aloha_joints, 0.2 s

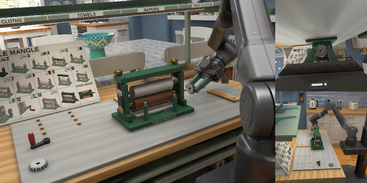R joints 34 55 68 47 98 -135, 511 -167 857, 0 87 -50, -100 1 1, 42. Torso joints 376. Base. Camera -240 480 1184, 84 -44 -32, -49 -87 -7
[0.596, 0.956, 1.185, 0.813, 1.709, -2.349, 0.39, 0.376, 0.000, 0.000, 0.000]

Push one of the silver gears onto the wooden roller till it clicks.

[0.585, 0.949, 1.202, 0.821, 1.699, -2.355, 0.30, 0.376, 0.000, 0.000, 0.000]
